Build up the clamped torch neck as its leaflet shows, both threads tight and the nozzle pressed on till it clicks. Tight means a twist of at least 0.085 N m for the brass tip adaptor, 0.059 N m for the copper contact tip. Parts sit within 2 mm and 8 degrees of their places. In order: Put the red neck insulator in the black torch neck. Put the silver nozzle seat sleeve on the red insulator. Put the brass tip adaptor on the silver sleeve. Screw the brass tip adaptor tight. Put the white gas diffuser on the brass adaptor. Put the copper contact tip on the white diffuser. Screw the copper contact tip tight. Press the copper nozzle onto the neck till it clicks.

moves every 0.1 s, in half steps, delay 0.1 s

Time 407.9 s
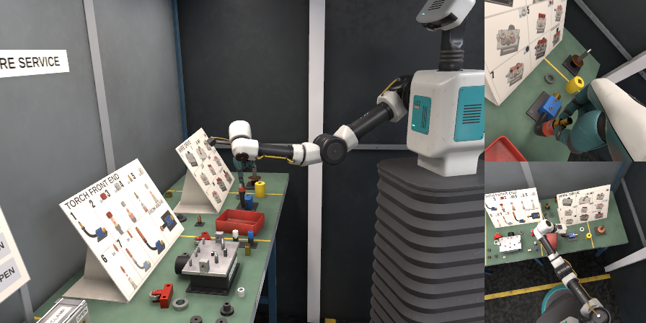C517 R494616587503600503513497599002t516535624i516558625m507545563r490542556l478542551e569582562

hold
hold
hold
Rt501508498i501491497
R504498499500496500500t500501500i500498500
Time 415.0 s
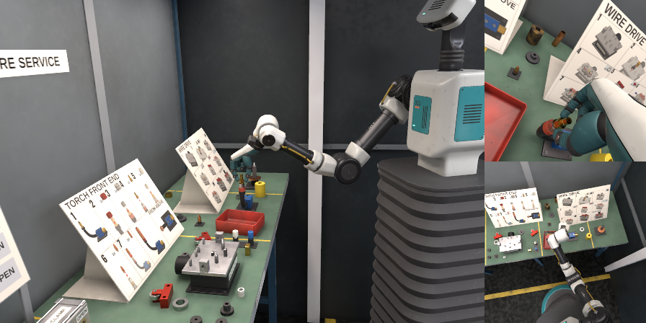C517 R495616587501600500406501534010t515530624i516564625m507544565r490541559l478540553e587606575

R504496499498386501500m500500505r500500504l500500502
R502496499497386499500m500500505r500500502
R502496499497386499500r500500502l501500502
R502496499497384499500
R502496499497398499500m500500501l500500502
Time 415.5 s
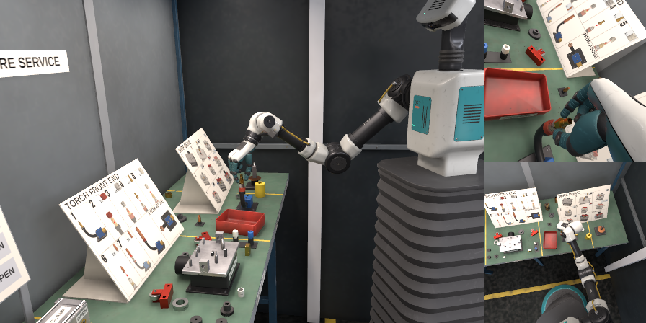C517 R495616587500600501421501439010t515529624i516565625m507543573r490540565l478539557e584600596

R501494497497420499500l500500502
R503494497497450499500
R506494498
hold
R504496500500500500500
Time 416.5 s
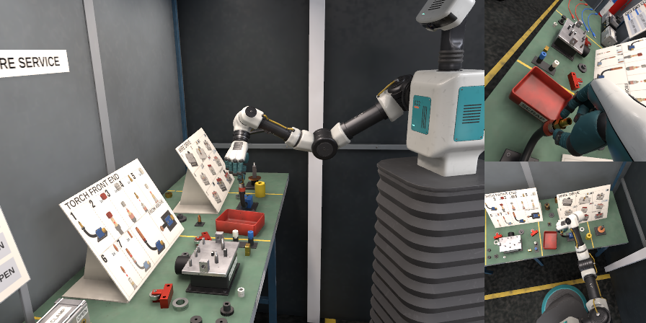C517 R494616587500600500469500405007t515531624i516563625m507543574r490540566l478539559e574589598

R502496499500504500500t500504500i500496500
R504496499501508502500t500499500i500496500
R504496499501516502500i500496500
R504496499502540499500t500504499i500497499
R502498499502564499500t501510498i501492497m500500498r500500498l501500499
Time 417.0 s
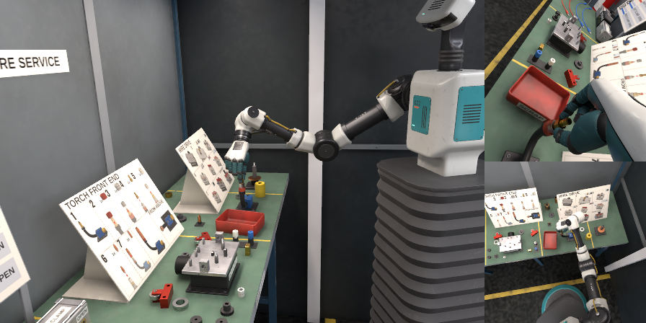C517 R494616587500600500461500408005t515532624i516559626m507543574r490540566l478539559e575590599

R504498499500586500500t501515496i502487495m500500497r500500497l501500497
R504498499501600502500
R503498497500608500500t502513496i503486495m500500497r500500497
R501496497500608500500m500500497r500500497l501501498
R501498497500608500500i502486495m500500497l501501498
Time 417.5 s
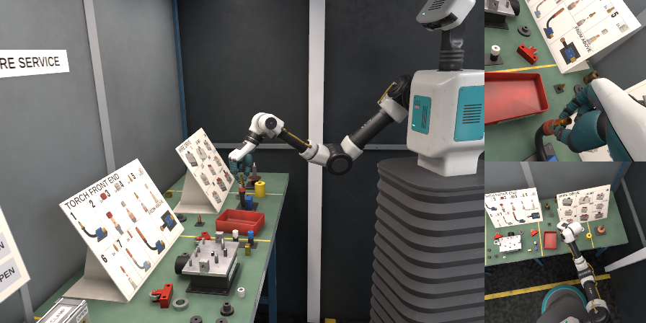C517 R494616587500600500406500466002t514535624i516559625m507544570r490540562l479539556e586603594

R503498497502608499500m500500497r500500497l500500498
R503498497502608499500m500500497l500500498
R503498497504606499500
R504498499502608499500m500500497r500501497l500501498
R504498499502608499500
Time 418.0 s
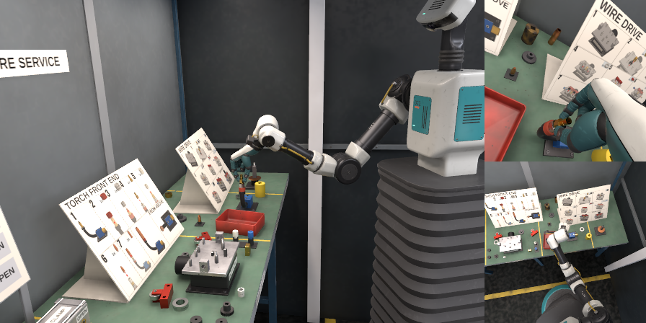C517 R494616587500600499418500557002t515535624i516559625m507544566r490540559l479540553e586605572

R503498497502608499500
R501496497501608497500m500501498r500501499l500501499
R501496497501606497500
R504496499502598499500
R504496499503584501500r499501499
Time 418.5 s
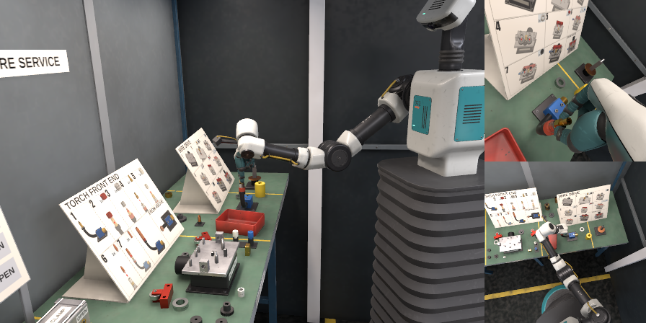C517 R494616587500600500497500600002t515535624i516559625m507545563r490542557l478542551e574591563

R504496499500566500500
R504496499500540500500
hold
hold
hold
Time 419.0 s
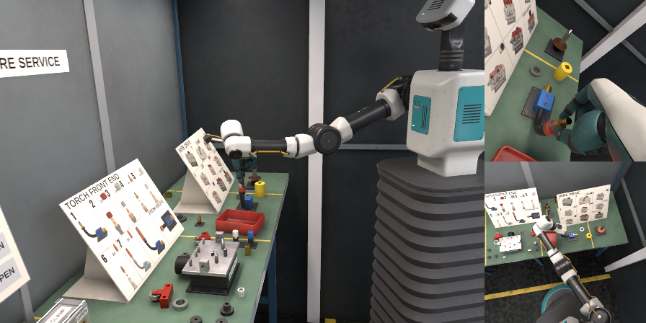C517 R494616587500600500537499593002t515535624i516559625m507545563r490542556l478542551e565575562

Rt501508498i501492498
R504496499500496500500t500501500i500499500
R504496499500480500500t500498500i500502500
R504498499500462500500t500496500i500504500
R503498497498438501500i500504500
R503496497498418501500t500497500
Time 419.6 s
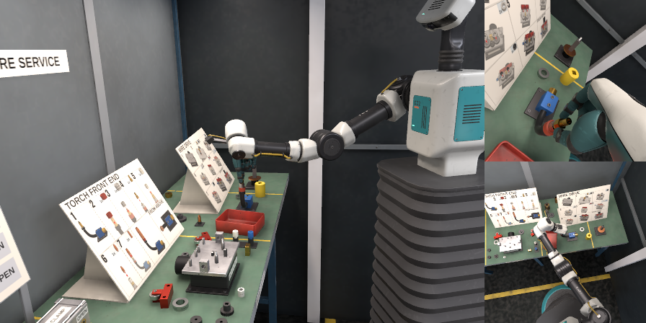C517 R494616587501600500519500598007t515531624i516562625m507545563r490542556l478542551e568581562

R504496499500404500500m500499504r500500503l501498502
R504496499503400501500i499501500r500499504l501497503
R502498499501396502500m499499508r501497504l500498505
R502498499500396500500r500499505l500499504
R502496499500396500500
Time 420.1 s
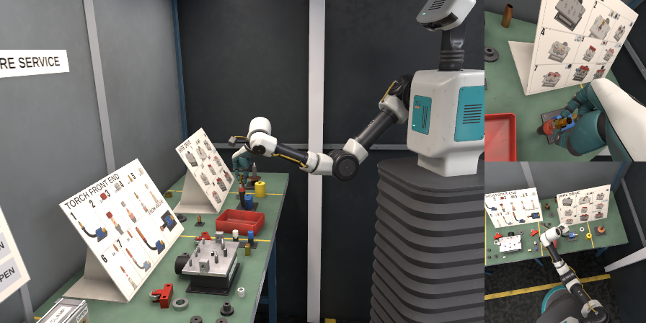C517 R494616587500600500438500578010t515529624i515565626m506543569r490540560l478539555e582600565

R502496499500398500500m500500502r500500504l501500502
R501496497500398500500m500500502r500500502l501500502
R503496497500396500500m500500502r500500502
R503496497498396501500m500500502r500500502l500500502
R504496499498396501500
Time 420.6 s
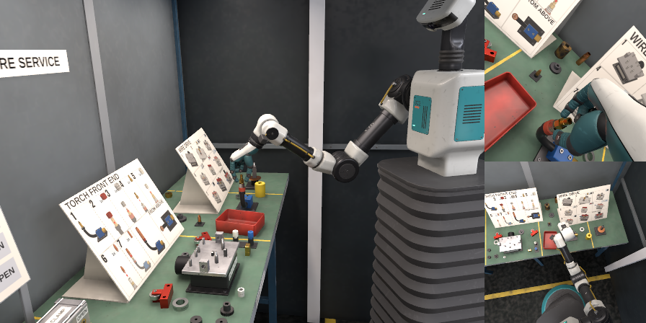C517 R494616587500600501400500498010t515529624i515565626m506543573r490540565l479539558e587606581

R502496499497396499500
R502496499497396499500
R502496499497396499500
R502496499497396499500
R504494499497412499500
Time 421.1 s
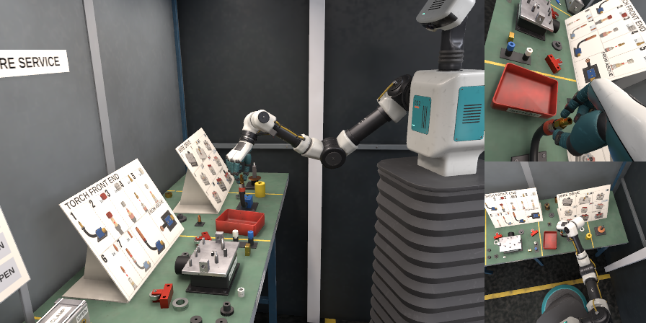C517 R494616587500600501440501420010t515529624i515565626m506543574r490540566l479539560e581598598

R504492499497432499500
R504494499500460500500
hold
hold
R504496499
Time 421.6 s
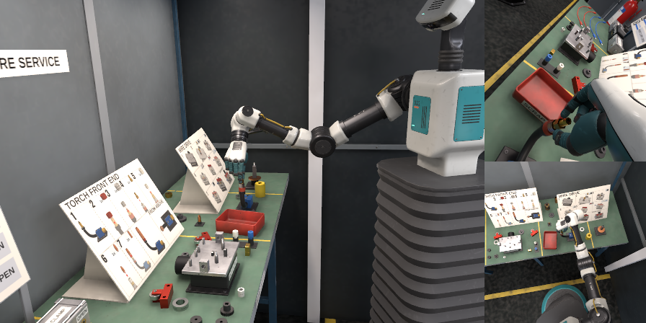C517 R494616587500600500478500402010t515529624i515565626m506543574r490540566l479539560e572586597

hold
Rt500505500i501494500
hold
Rt500505500i501493500
R504496499500502500500t500505500i500493500
R504496499500504500500t501504499i501495498r500500499
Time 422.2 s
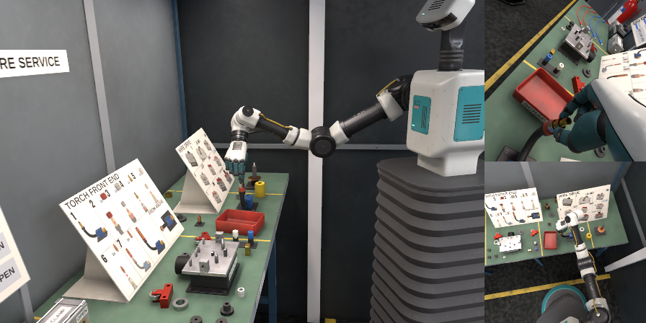C517 R494616587500600500478500402004t515533625i516560626m506543574r490540566l479539560e572586597

R504498499500508500500t501510497i502490496m500500498r500500497l500501498
R502498499500522500500t502515494i503485493m500500497l501500497
R504498499500548500500m500500497r500500497l501501497
R504496499502574499500t502515495i502485495m500500497r500500497l501501498
R504496499502594499500m500500497r500500497l501500498
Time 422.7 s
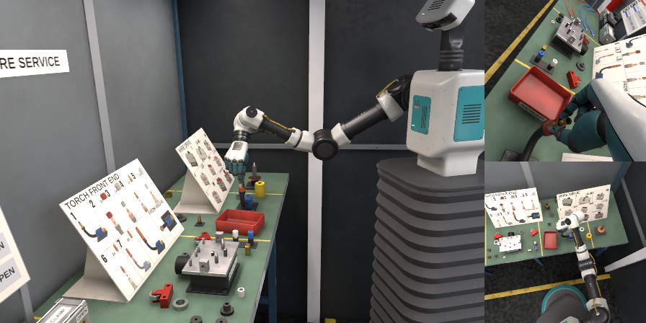C517 R494616587500600500461500408001t515534624i516558625m506543571r490540563l479539557e576591599

R504496499501604502500m500500497r500500497l500500498
R504496499501608502500
R503498497500608500500m500500497r500501497l500500498
R501498497500610500500
R502496499502610499500m500500497r500501497l500501498
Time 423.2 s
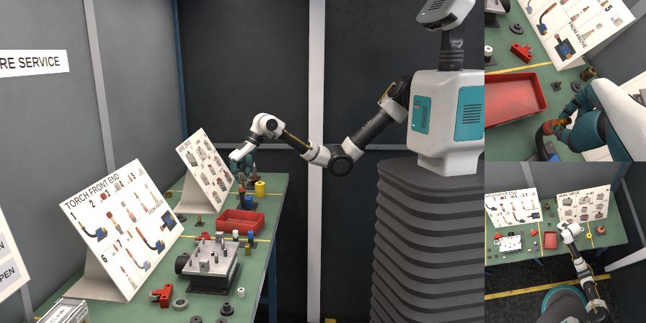C517 R494616587500600500404500473001t514535624i516559626m506543567r490540559l479540554e587605590

R504498499502610499500
R503498497502610499500m500501498r499501498l500501498
R503496497502612499500
R503496497503612497500
R503498497501610497500
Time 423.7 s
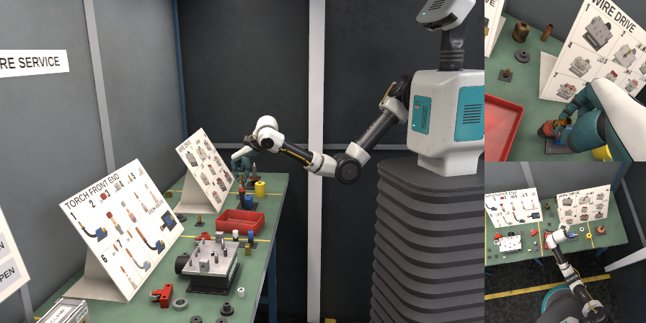C517 R494616587499600499423500564002t514535624i516558626m506544564r490542556l478541551e585604569

R503496497501608497500
R504496499502606499500
R504496499502598499500
R504496499500580500500
R504496499500558500500
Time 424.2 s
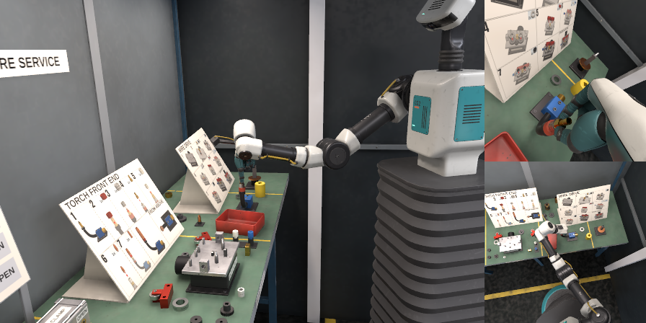C517 R494616587500600500507500600002t514535624i516558626m506545564r490542556l478541551e571586562

R504496499500532500500
hold
hold
Rt503514496i502486495m500500499r500501500l500501500
Rt502507498i501493498
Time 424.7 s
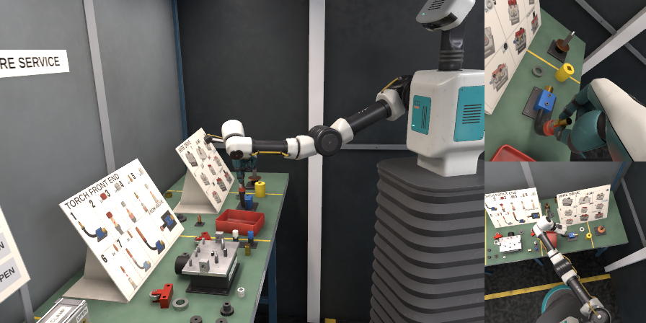C517 R494616587500600500533500594002t514534624i516558626m506545564r490542556l478541551e566577563

R504496499500496500500t499500500i500501500m500500501r500499500l500499500
R503496497500480500500t500498500i500502500m500500501r500499500l500499500
R503496497500462500500t500496500i500504500
R503496497500436500500t500494500i499507500m500500502r500499502l501500501
R502496499500416500500t500496500i499506499m500499505r500499506l501499503
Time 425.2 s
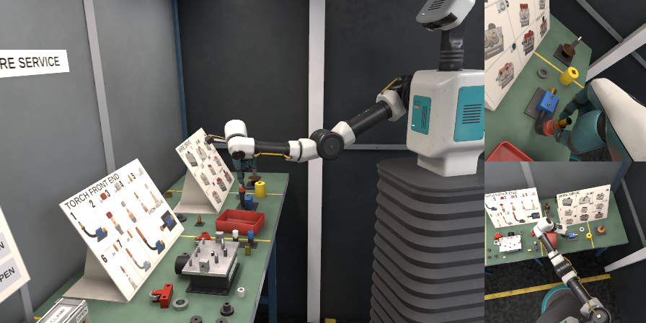C517 R494616587501600500520500598006t514532624i516561626m507545564r490541556l478541551e569582562

R504498499500400500500t500499500i499503500m500500504r500499505l501498504
R504498499500392500500t501501500m500499506l501499505
R504498499500386500500i500499500m500500505r500500502
R502496499501386502500m500499504r500500502l500500503
R502496499501384502500m500500502r500500502
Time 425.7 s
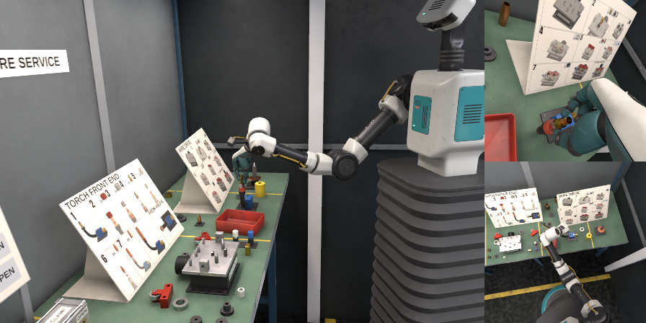C517 R495616587501600500439501579011t515529624i515566626m507543571r490540562l479539556e583601566

R501496497498384501500m499500502r500500502l500500502
R501496497498384501500r500500502
R502496499500382500500r500500502
R504496499499384498500
R503496497497384499500
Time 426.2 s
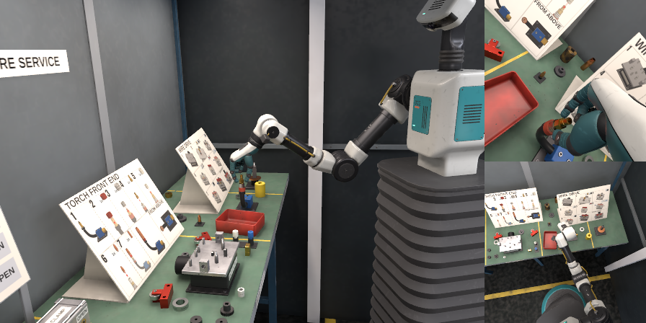C517 R494616587500600501401500489010t515529624i515565625m506543574r490540565l478539559e587606586

R501494497497384499500
R502494499497384499500
R502494499497398499500
R504494499497418499500
R504494499497450499500
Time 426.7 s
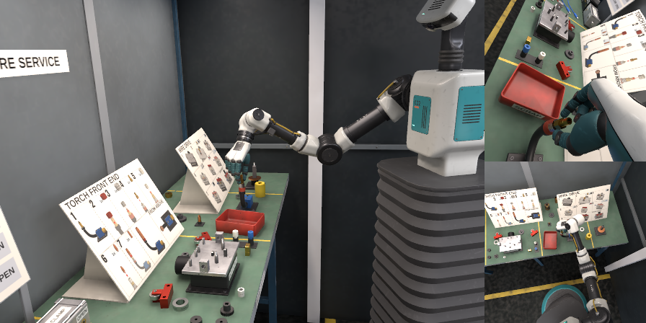C517 R494616587500600501455501411010t515529625i515565625m506543574r490540566l478539559e577592598

hold
R506496498500496500500
hold
R504496499500500500500
Rt500505500i500495500
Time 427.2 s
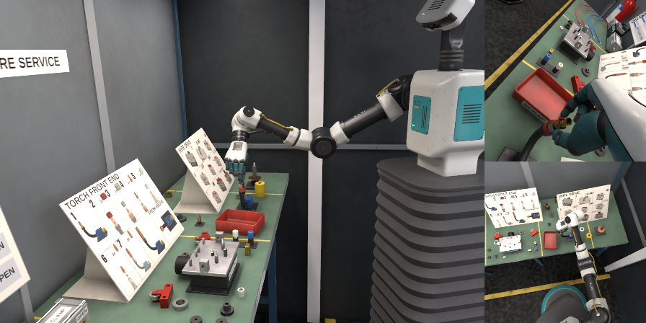C517 R495616587500600500476500403010t515529625i515565625m506543574r490540566l478539559e573587597

hold
Rt500505500i500494500
R504496499500502500500t500505500i501494500
R504496499500504500500t500500499i501494500
R504496499500508500500t500504499i501496499
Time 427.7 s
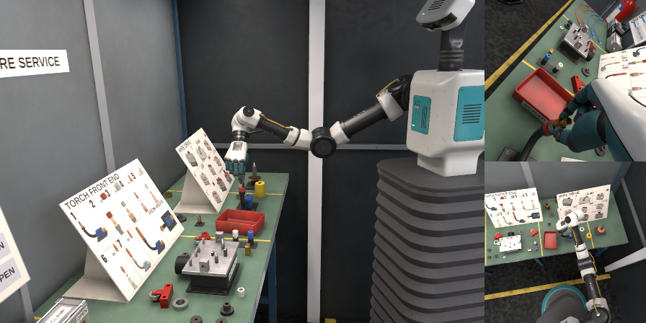C517 R494616587500600500476500403004t515533625i515560626m506543575r490540566l478539559e573587597

R504498499500518500500t501510497i501491496m500500497r500501498l501500499
R502498499502542499500t502516495i502487494r500500497l501500497
R502496499502566499500i502486495m501500497
R504496499501588502500t502515495m501500497r500500497
R504496499501602502500m500500497r500500497l501500498
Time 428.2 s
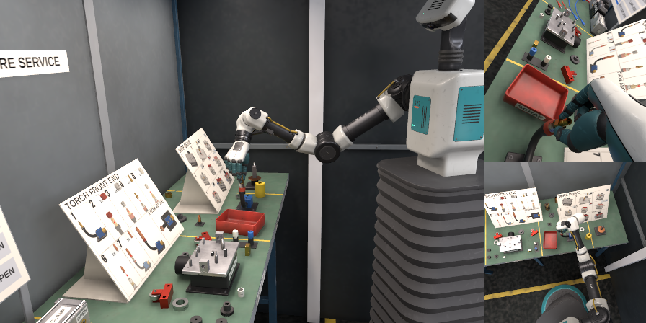C517 R494616587501600500450501414002t515534624i516558625m506544572r490540563l479539557e578593599

R503496497500610500500i503485495m500500497l501500498
R501496497500610500500m500500497r500500497l500500498
R501496497500612500500m500500497l500500498
R504496499502610499500
R504498499502610499500i501485494m500500497r500501498l500501498
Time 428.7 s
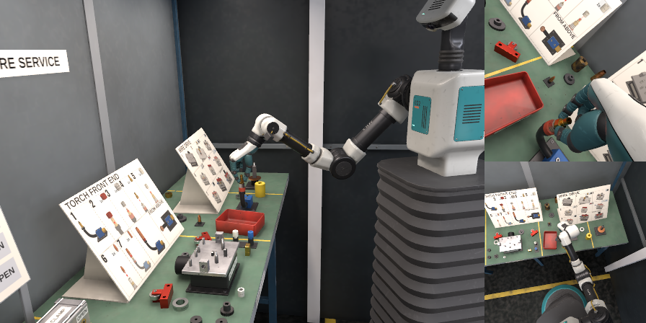C517 R494616587500600499401500490001t514535624i517559626m507544567r490540559l479539554e588606586

R501498497504608499500
R503496497504610499500
R504496499502610499500t503514496m500501498r500501499l500501499
R504496499502610499500
R504496499501610497500
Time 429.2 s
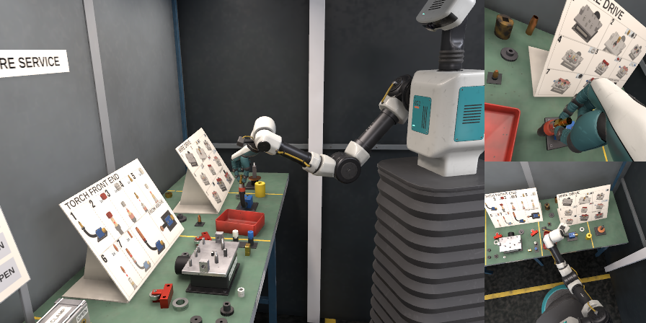C517 R494616587499600499435500576002t515535624i516558625m507544564r490541557l478541552e584602567

R503496497501606497500i502486495r499501499l500501499
R503496497502602499500
R504496499500584500500
R504496499500564500500
R504496499500538500500
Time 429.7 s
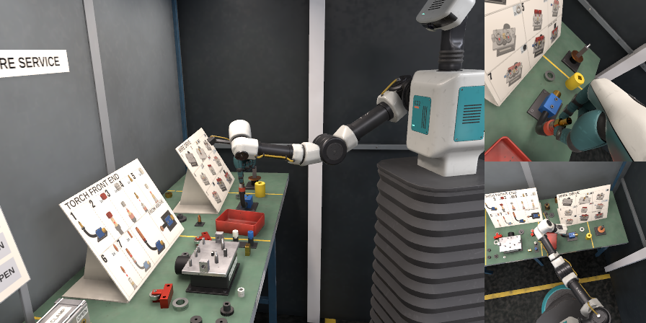C517 R494616587500600500518500598002t515535624i516558625m507545563r490542556l478542551e569583562

hold
hold
hold
Rt501508498i501492498
R504496499500496500500t500501500i500499500
R504496499500480500500t500498500i500502500
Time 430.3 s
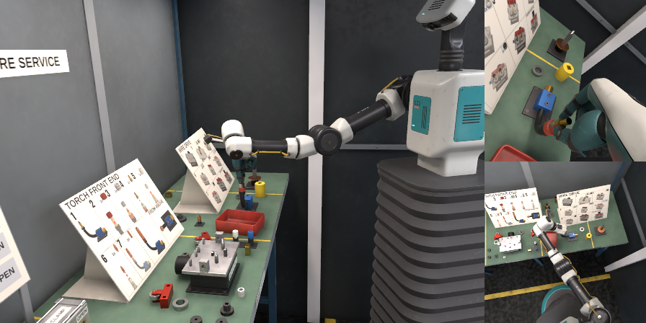C517 R494616587500600500534500594002t515534625i516558626m507545563r490542556l478542551e566576563

R504496499500462500500t500496500i499504500
R504498499500438500500t500495499i499506499m500500502r500499502l500499501
R503496497501418502500m500498504r500499504l500498504
R503498497501402502500t500498500i500503500m500497506l501497504
R504496499500394500500m500499506r500499506l501499505
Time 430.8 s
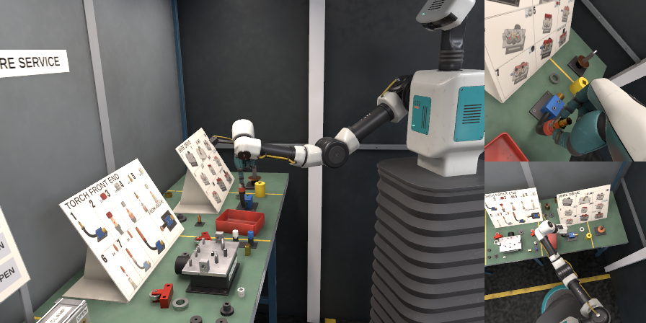C517 R494616587500600500493500600010t515529624i515564625m507544565r490541558l478541552e574590563

R502498499500390500500
R502496499500386500500i500499500m500500503r500500504l500500503
R502496499500384500500m500500502r500500502
R502496499500384500500m500500502r500500502l500500502
R503496497500386500500m500500502r500500502
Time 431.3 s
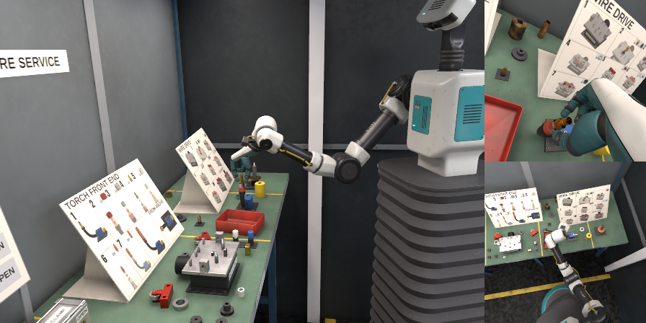C517 R494616587501600500414501551011t515528625i515565626m507543571r490540564l478539558e586605572

R503496497498386501500m499500502l501500501
R501496497498386501500m499501502
R502496499497384499500
R504496499497386499500
R504496499497386499500
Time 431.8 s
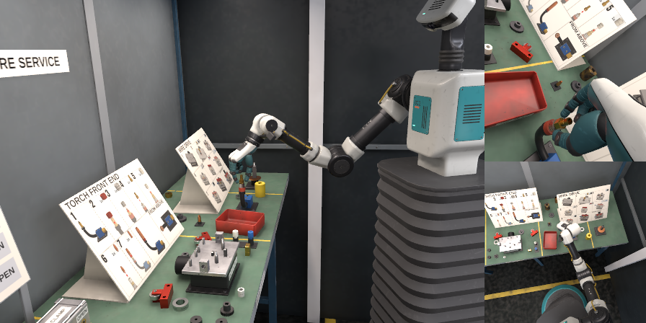C517 R494616587500600501411501454011t515528625i515565626m506543574r490540566l479539559e585603593

R502494499497400499500
R501492497497422499500
R504494499497450499500
R506496498
R504496500500494500500
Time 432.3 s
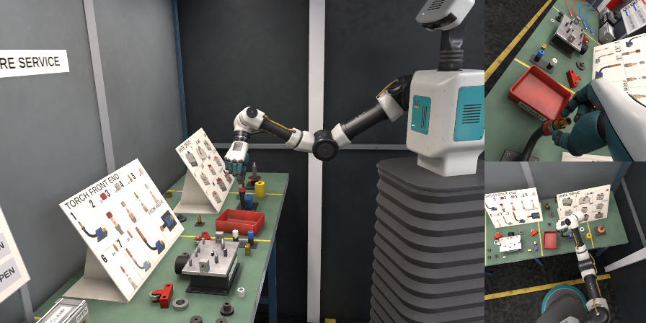C517 R494616586500600500469500405011t515528625i515565626m506544574r490540566l479539559e574589598

hold
hold
R501496497500502500500t500506500i500494500
R501496497
R504496499500502500500t500506500i501494500
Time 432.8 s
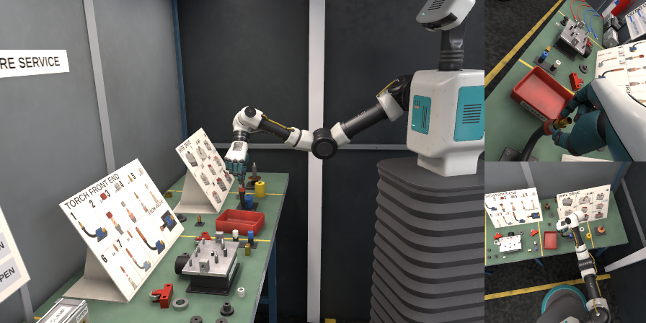C517 R494616587500600500471500404010t515529625i515564626m506544574r490540566l479539559e574588598

R504496499500504500500t500505500i501494500
R504496499500508500500t500503499i500496499
R504496499500516500500t501508497i501490496m500500498r500500498l500500499
R504498499500538500500t501514495i502486494m500500497r500500497l500500497
R502498499502564499500t502515495i503485494
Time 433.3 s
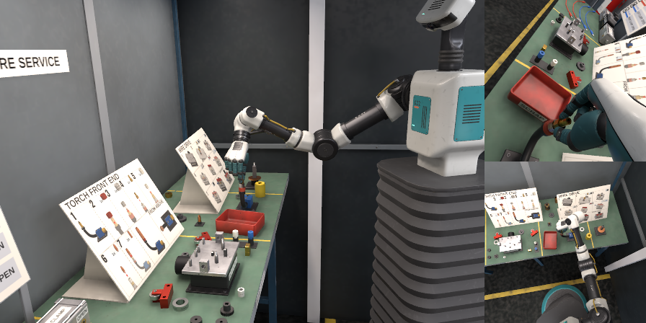C517 R494616587500600500465500406003t515534625i516559626m506544574r490540566l479539559e575590598

R504496499502588499500i502486495m500500497r500500497
R504496499501600502500m500500497r500500497l501501498
R504496499501608502500m500500497l501501498
R502496499500608500500m500500497r500500497l501501498
R501496497500608500500t503513496m500500497l500500498
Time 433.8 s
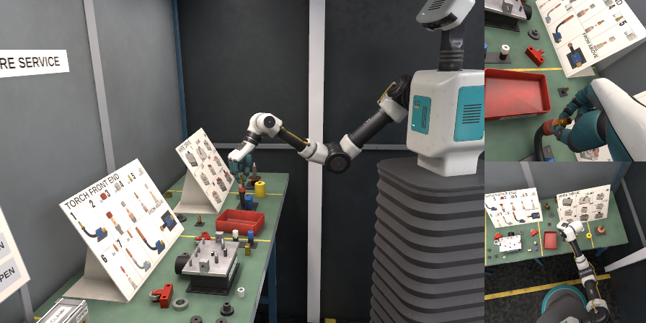C517 R494616587500600500410500456002t515535624i516559626m506544570r490540561l479540555e586603594

R503496497502610499500m500500497r500501497l500500498
R503498497502608499500
R503496497502608499500m500500497r500501498l500501498
R503496497502610499500
R503498497504608499500
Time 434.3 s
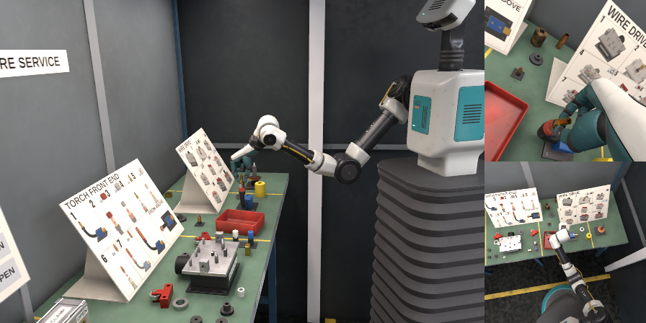C517 R494616587500600499412500548002t515535624i516558625m506544566r490541558l479541552e587606573

R503496497503608497500m500501498r500501499
R501496497501608497500
R501496497500604500500
R504496499500600500500
R504496499502586499500
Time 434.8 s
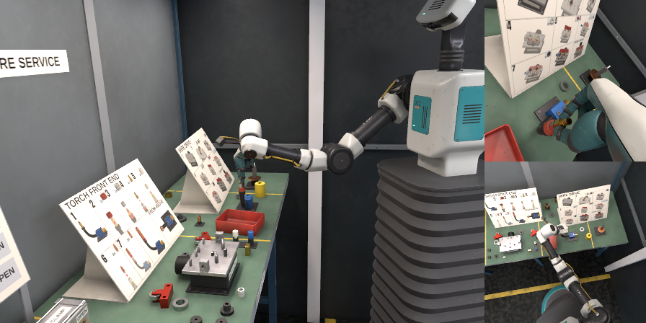C517 R494616587500600500487500599003t515534624i516558625m506545563r490542557l478541551e575591563

R502496499502568499500
R504496499500540500500
hold
hold
Rt502512496i502489496r500501499
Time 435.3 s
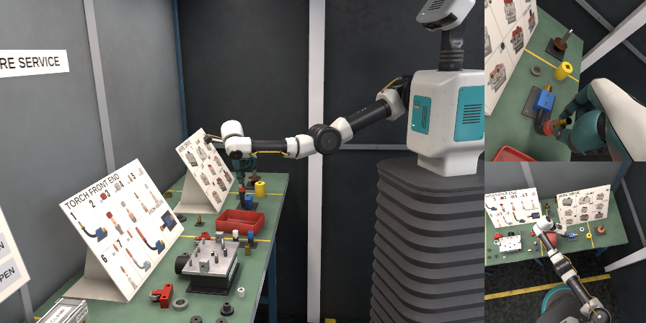C517 R495616587500600500537500593003t515534624i516558625m506545563r490542556l478541551e565576563

R502496499500496500500t501505499i501495499
R502496499500480500500t500499500i500501500r500499500
R502496499500462500500t500497500i499503500r500499500
R503496497500438500500t500496500i499505500
R503498497500416500500t500496500i499506500m500498503r500499502l500500502
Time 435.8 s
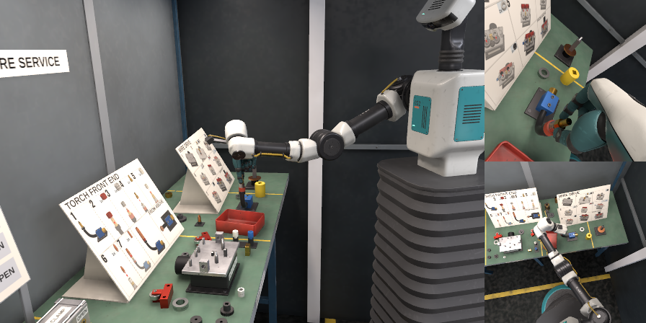C517 R494616587500600500519500598006t515532625i515560626m506545563r490542556l478541551e568581563

R503498497500400500500i500504500m500499504r500499506l500499503
R504496499500392500500t500499500m500499507r500499505l501498506
R504496499500386500500m500500504
R504496499501384502500r500500502l500500503
R502496499501384502500m500500502r500500502l500500502
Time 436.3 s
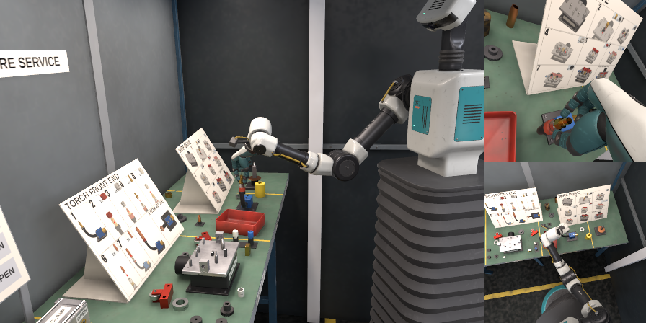C517 R495616587501600500433501574011t515529625i515565626m506544569r490540562l479539557e582600566

R502496499500386500500m500501503l500500502
R501498497498384501500m500500502r500500502
R501496497498384501500m500500502r500500502
R504496499497384499500m500500502
R504496499497386499500r500500502
